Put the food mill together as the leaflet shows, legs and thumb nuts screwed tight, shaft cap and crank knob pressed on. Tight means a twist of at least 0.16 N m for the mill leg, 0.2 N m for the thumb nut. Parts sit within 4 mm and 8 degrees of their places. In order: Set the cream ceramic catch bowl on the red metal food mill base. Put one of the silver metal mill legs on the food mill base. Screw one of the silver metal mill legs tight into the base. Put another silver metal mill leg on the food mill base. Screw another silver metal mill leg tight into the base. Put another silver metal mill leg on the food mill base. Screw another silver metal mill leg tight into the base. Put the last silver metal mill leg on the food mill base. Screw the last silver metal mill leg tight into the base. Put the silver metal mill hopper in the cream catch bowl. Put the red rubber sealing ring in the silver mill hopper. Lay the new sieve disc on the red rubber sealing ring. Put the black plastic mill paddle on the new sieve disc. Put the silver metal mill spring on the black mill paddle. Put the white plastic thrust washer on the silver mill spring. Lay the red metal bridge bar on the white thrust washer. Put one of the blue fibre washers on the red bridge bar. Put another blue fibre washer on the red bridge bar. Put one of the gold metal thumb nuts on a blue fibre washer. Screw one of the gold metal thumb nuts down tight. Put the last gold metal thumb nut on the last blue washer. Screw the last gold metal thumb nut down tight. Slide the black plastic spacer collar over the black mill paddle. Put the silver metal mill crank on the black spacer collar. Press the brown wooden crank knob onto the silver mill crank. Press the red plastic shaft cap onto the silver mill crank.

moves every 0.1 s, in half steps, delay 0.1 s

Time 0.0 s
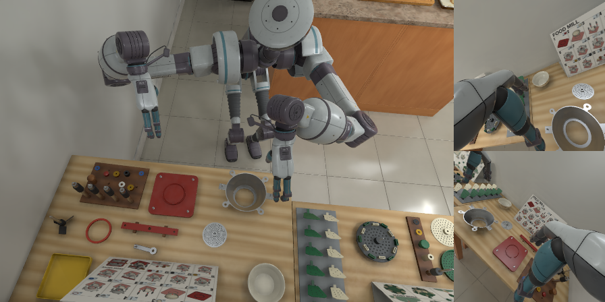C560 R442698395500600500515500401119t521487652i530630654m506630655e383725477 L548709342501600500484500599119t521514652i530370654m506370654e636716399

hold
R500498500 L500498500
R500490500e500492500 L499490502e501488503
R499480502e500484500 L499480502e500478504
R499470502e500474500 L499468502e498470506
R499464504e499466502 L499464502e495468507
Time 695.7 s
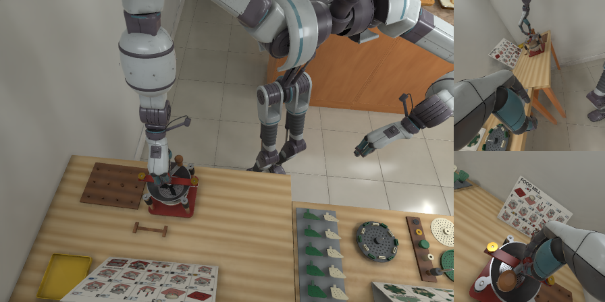C560 R453726352500600502490502400012t522539653i534572654m509572654e465564413 L644723378498600500592501540023t521472653i522412654m509446593e756678458

R496494494
R496494494t501510497i499496498m500495498
R496496494t501511497i499495498m500494498
Rt501513496
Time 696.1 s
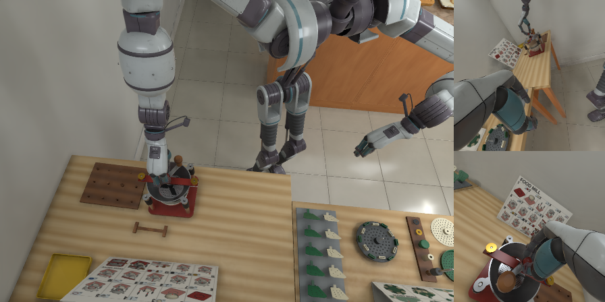C560 R453725351500600502490502400012t522539653i534572654m509572655e465564413 L644723378498600500592501540023t521472653i522412654m509446593e756678458

R498496495t501515496i499494498m499493497
R500496496
R501498498
R504498501
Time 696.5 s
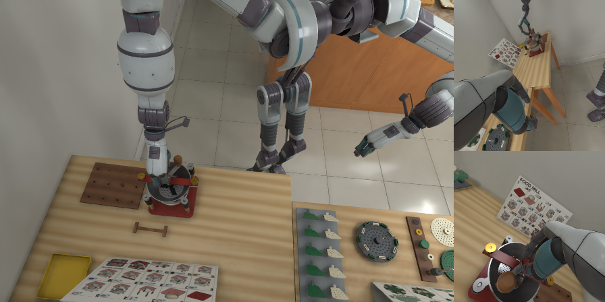C560 R453725351500600502490502400012t522539653i534571654m509571655e465564413 L644723378498600500592501540023t521472653i522412654m509446593e756678458

R503498503
R505500504
hold
Rt500512497i499495499m500494497
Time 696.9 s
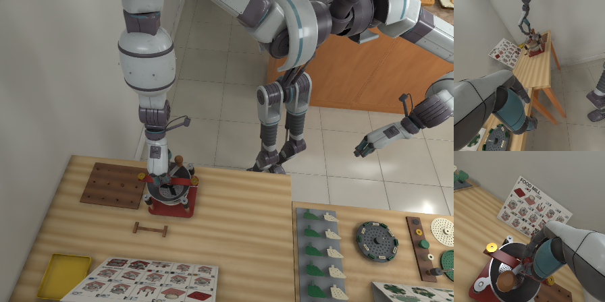C560 R453726352500600502490502400011t522539653i534572654m509571655e465564413 L644723378498600500592501540023t521472653i522412654m509446593e756678458

Rt500510498i499496499m500495498
hold
Rt500510497
hold
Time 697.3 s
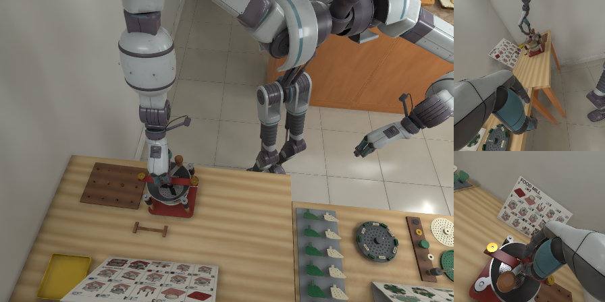C560 R453725352500600502490502400012t522539654i534572654m509572655e465564413 L644723378498600500592501540023t521472653i522412654m509446593e756678458

Rt500509498i499497499m500496498
Rt500504499i500499499m500498499
Rt500500501i500501500m500501500
Rt500499500
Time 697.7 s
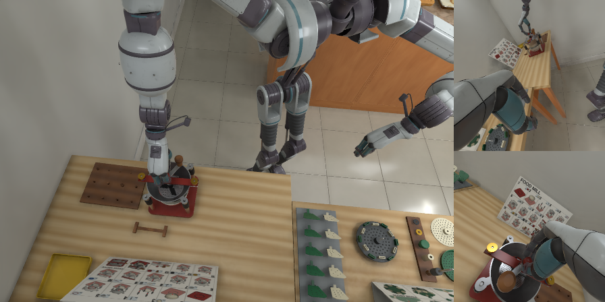C560 R453725352500600502490502400014t522538654i534573654m509573655e465564413 L644723378498600500592501540023t521472653i522412654m509446593e756678458

Rt500499500
R500500500i500501500m500501500
Rt500498500i500502500m500502500
Rt500494500i500508500m500508500
